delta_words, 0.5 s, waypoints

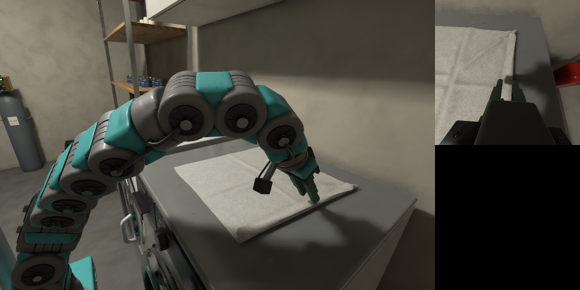R 214 267 382, 52 80 30, 49 0 -87, 21. Camera 1155, 1 37 93, 100 -2 0

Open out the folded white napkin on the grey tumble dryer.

R left 3 down 17 away 5 tipnear 2 tipleft 3
